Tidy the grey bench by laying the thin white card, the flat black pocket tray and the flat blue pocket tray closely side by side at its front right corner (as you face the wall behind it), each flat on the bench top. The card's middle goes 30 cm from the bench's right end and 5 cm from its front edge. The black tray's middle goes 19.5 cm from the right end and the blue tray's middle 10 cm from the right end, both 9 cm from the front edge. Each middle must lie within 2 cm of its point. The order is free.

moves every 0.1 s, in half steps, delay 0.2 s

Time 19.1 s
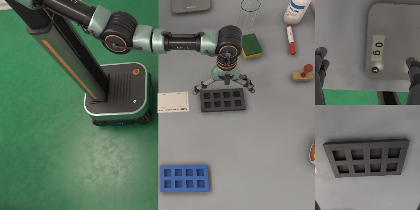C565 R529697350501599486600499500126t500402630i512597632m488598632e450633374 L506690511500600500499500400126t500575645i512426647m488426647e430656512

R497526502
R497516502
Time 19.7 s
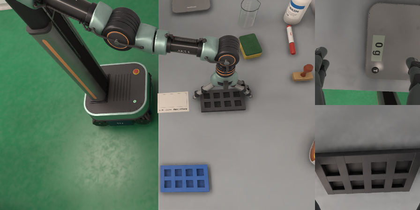C565 R529705350501599486600499500126t500402630i512597632m488598632e452631375 L506690511500600500499500400126t500575645i512426647m488426647e430656512

Rt500504504i500496502m500496503
Rt500512509i500488507m500488508
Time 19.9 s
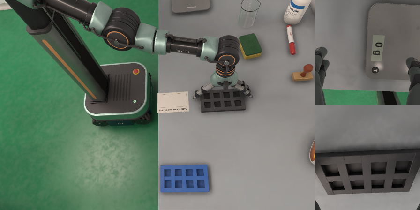C565 R529706350501599486600499500126t500402630i512597632m488598632e452631375 L506690511500600500499500400126t500575645i512426647m488426647e430656512

Rt500512510i500488508m500488508
Rt500513509i500489507m500490506
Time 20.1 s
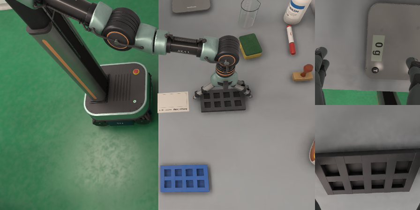C565 R529706350501599486600499500126t500406633i512593634m488594634e452631375 L506691511500600500499500400126t500575645i512426647m488426647e430656512

Rt500501500i500494504m500492505
Rt500503501i500498501m500498501
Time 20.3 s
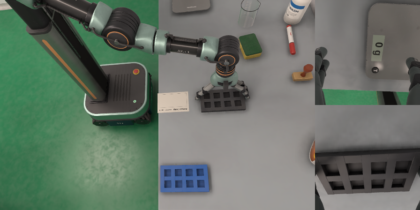C565 R529705350501599486600499500126t500411638i512588638m488587639e452631375 L506690511500600500499500400126t500575645i512426647m488426647e430656512

Rt500510505i500493503m500493503
Rt500519509i500488505m500489505
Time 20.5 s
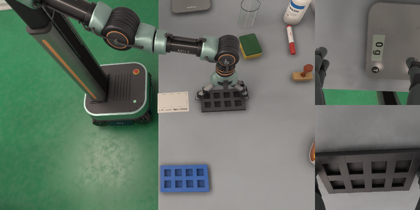C565 R529705350501599486600499500126t500411637i512587638m488586640e452631375 L506690511500600500499500400126t500575645i512426647m488426647e430656512

Rt500524511i500484507m500484507
hold
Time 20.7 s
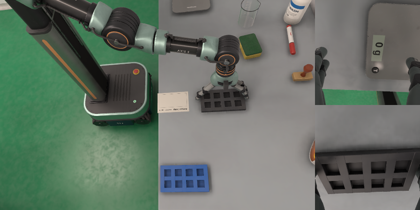C565 R529705350501599486600499500126t500413638i512586639m488585640e452631375 L506690511500600500499500400126t500575645i512426647m488426647e430656512

hold
hold
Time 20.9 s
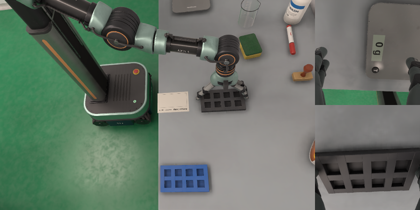C565 R529705350501599486600499500126t500414639i512586639m488585640e452631375 L506690511500600500499500400126t500575645i512426647m488426647e430656512

R494478499
R488454492
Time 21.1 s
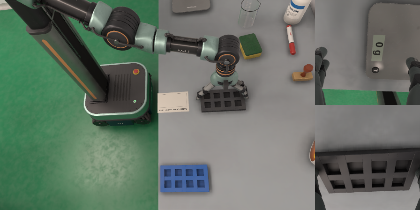C565 R529705350501599486600499500126t500414639i512586639m488585640e452631375 L506690511500600500499500400126t500575645i512426647m488426647e430656512

R469452468
R448468444499502498500
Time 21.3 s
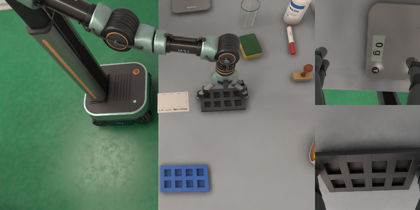C565 R529702350501599486600499500126t500415639i512586639m488585640e451632375 L506691511500600500499500400126t500575645i512426647m488426647e430656512

R437482430
R433492426
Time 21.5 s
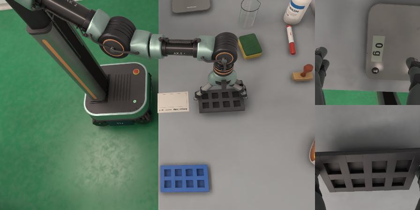C565 R523697344501599485600499499126t500415639i512586639m488585640e444638369 L506691511500600500499500400126t500575645i512426647m488426647e430656512

R435498424
R435498424
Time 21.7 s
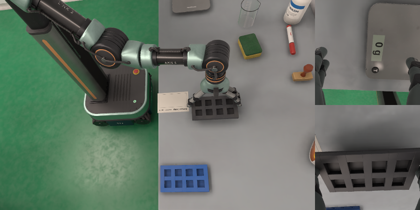C565 R518697337502599485600498499126t500415639i512586639m488585640e441640366 L506690511500600500499500400126t500575645i512426647m488426647e430656512

R434496427t500520508i500484507m500483507
R434494427
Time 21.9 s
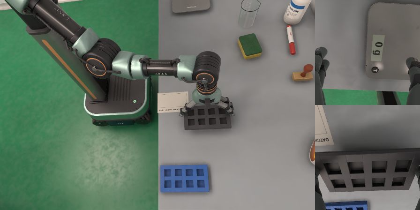C565 R510697327502599485600498499126t500415639i512586639m488585640e431643356 L506690511500600500499500400126t500575645i512426647m488426647e430656512

R433494426
R434498427
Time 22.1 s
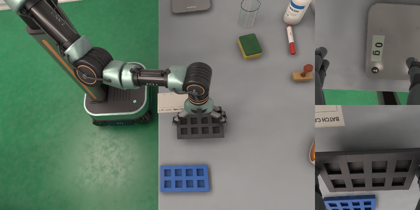C565 R503697319502599485600498499126t500415639i512586639m488585640e425643350 L506690511500600500499500400126t500575645i512426647m488426647e430656512

R447516443501502502500
R463530460
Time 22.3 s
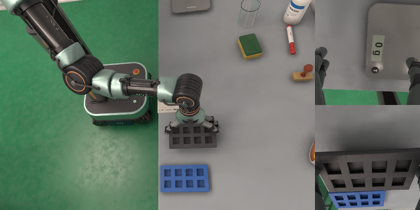C565 R497697313502599485600498499126t500415639i512586639m488585640e421642346 L506690511500600500499500400126t500575645i512426647m488426647e430656512

R481536482
R492534496
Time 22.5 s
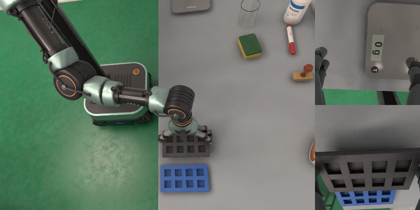C565 R492700306501599486600499498126t500415639i512586639m488585640e416641341 L506690511500600500499500400126t500575645i512426647m488426647e430656512

R497520502
hold
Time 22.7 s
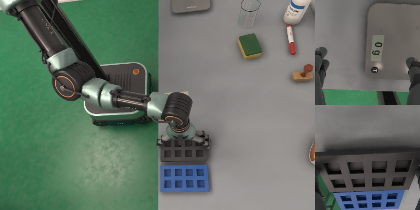C565 R491705305501599486600499498126t500415639i512586639m488585640e415641341 L506690511500600500499500400126t500575645i512426647m488426647e430655512

hold
hold
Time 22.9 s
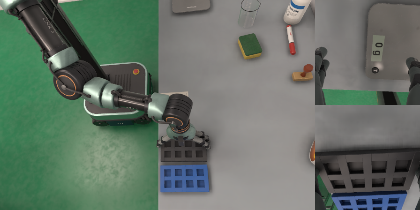C565 R491705305501599486600499498126t500414639i512586639m488585640e416641342 L506690511500600500499500400126t500575645i512426647m488426647e430655512

Rt500515507i500488506m500487506
R498498501499500498500t500505502i500496502m500496502
Rt500499499i500501499m500501499
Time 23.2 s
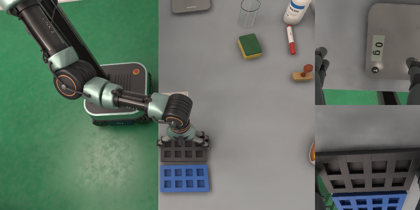C565 R491705305500599486600499498126t500414639i512586639m488585640e416641342 L506690511500600500499500400126t500575645i512426647m488426647e430655512

R497496500t500498498i500502498m500502498
Rt500497498i500503497m500503497
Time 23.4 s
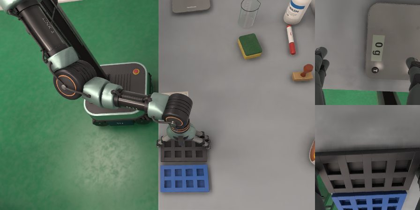C565 R491705305501599485600499498126t500413638i512587638m488586639e416642342 L506691511500600500499500400126t500575645i512426647m488426647e430656512

R497488502t500496497i500505497m500504497
R497466502t500493495i500508496m500508495
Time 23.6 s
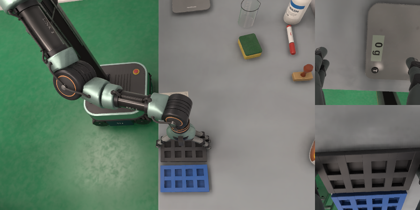C565 R491705305501599485600499498126t500411637i512588637m488587638e415641341 L506690511500600500499500400126t500575645i512426647m488426647e430656512

R493446508500498500500t500494495i500506497
R471448531502494503500
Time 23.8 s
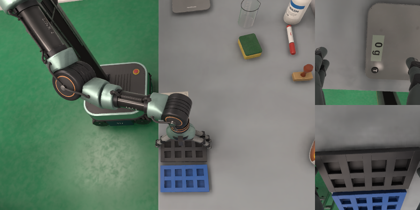C565 R491702305501599485600499498126t500408635i512592635m488590636e415641340 L506690511500600500499500400126t500575645i512426647m488426647e430656512

R448466557506488508500
R434478571509486508500
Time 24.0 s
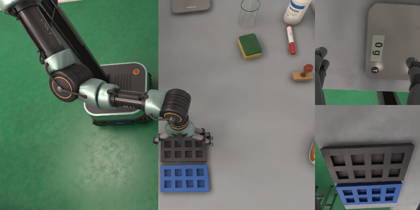C565 R489697308501599486600499500126t500405632i512595633m488594634e411640338 L506691511500600500499500400126t500575645i512426647m488426647e430656512

R429486577510484510500
R429492577510484510500
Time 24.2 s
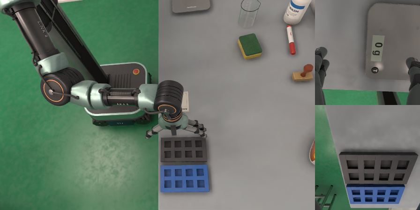C565 R482694315498599489600502506126t500404631i512595633m488595633e404639335 L506690511500600500499500400126t500575645i512426647m488426647e430656512

R430492579510486510500
R430492579509486511500
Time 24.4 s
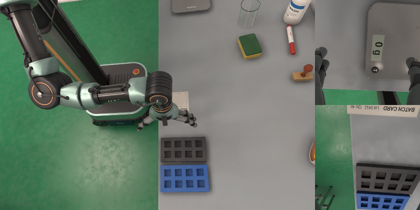C565 R476694321496600491599505510126t500404631i512595633m488595633e400639333 L506690511500600500499500400126t500575645i512426647m488426647e430656512

R433492574509486511500
R445494562509488508500
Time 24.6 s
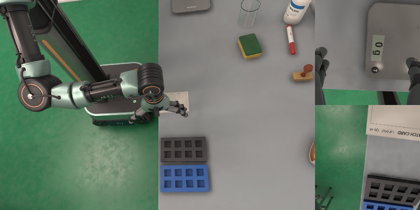C565 R469693330493600493598508516126t500404631i512595633m488595633e394637330 L506690511500600500499500400126t500575645i512426647m488426647e430655512

R459494545507490505500
R476496524
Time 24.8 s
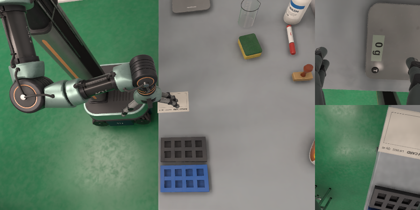C565 R461692338490599496597511522126t500404631i512595633m488595633e388634328 L506690511500600500499500400126t500575645i512426647m488426647e430655512

hold
hold
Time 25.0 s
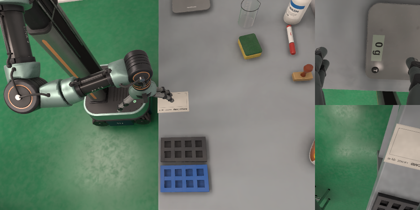C565 R459692341489599497596511525126t500404631i512595633m488595633e387633328 L506690511500600500499500400126t500575645i512426647m488426647e430655512

hold
hold
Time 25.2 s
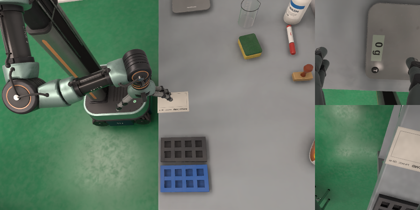C565 R458692341489599497596512525126t500404631i512595633m488595633e387633327 L506690511500600500499500400126t500575645i512426647m488426647e430655512

hold
R500496503
hold
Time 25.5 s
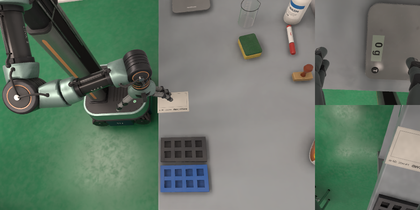C565 R458692341489599498596512525126t500404631i512595633m488595633e387633327 L506690511500600500499500400126t500575645i512426647m488426647e430655512

hold
hold
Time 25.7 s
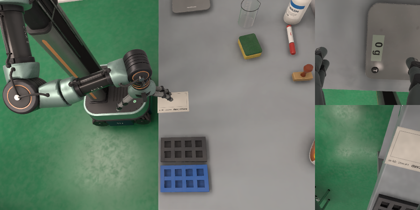C565 R459692341489599498596512525126t500404631i512595633m488595633e387633327 L506690511500600500499500400126t500575645i512426647m488426647e430655512

R497516502t500504504i500496503m500496503
R495536504
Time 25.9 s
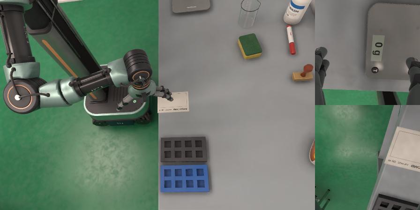C565 R459692341489599498596512525126t500404631i512595633m488595633e387633327 L506690511500600500499500400126t500575645i512426647m488426647e430655512

R495544504i500496502
R498538501m500498501
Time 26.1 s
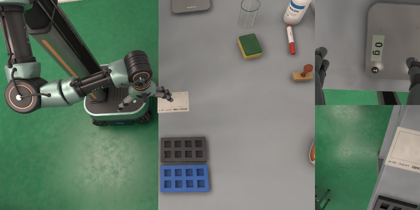C565 R458696342489599498596512525126t500407634i512593635m488593635e386637330 L506690511500600500499500400126t500575645i512426647m488426647e430655512

R498530501t500502501i500501498m500500499
R497520502t500501500i500499500m500499500
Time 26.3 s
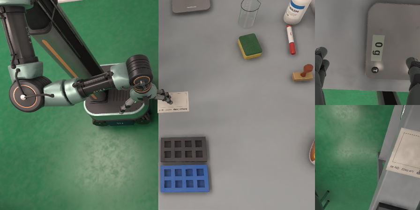C565 R458700342489599498596512525126t500408635i512591636m488591636e386640333 L506690511500600500499500400126t500575645i512426647m488426647e430655512

hold
Rt500499499i500499501
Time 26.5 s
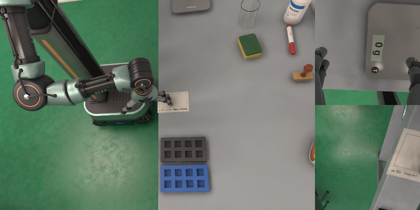C565 R458703342489599498596512525126t500409635i512591635m488591636e386642334 L506690511500600500499500400126t500575645i512426647m488426647e430655512

R497498500
hold
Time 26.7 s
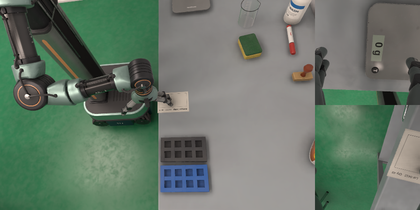C565 R458703342489599498596511525126t500409635i512591635m488591635e386642334 L506690511500600500499500400126t500575645i512426647m488426647e430655512

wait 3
R498500501m500499501
hold
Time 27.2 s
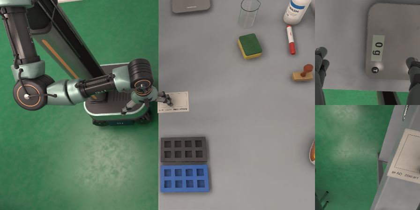C565 R458703342489599498596511525126t500409634i512591635m488591636e385642334 L506690511500600500499500400126t500575645i512426647m488426647e430655512

R498500501i500499501
R497502487
R499502463
R500500439
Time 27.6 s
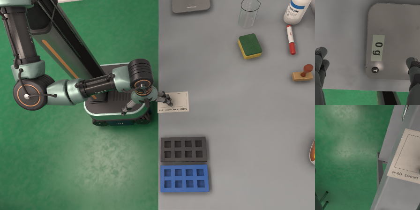C565 R458703342489599498596511525126t500409634i512591636m488591636e385642334 L506690511500600500499500400126t500575645i512426647m488426647e430655512

R502500422i500498501
R500500423m500498501
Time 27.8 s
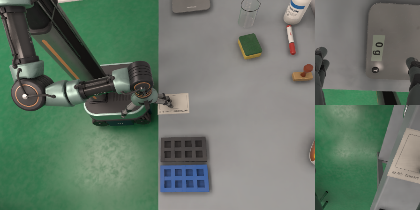C565 R459704337490599498596511525126t500409634i512592635m488591636e386637331 L506690511500600500499500400126t500575645i512426647m488426647e430655512

R500500439
R499500460
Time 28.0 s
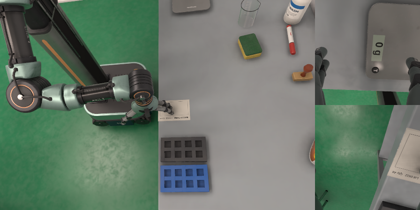C565 R459704329490599498596511525126t500409634i512591635m488591635e386633327 L506690511500600500499500400126t500575645i512426647m488426647e430655512

Ri500497501
R496500495i500497502
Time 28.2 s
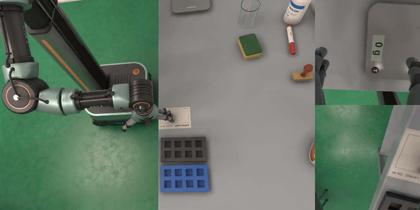C565 R459704323490599498596510525126t500409634i512591635m488591635e387631326 L506690511500600500499500400126t500575645i512426647m488426647e430655512

Rm500497502
hold
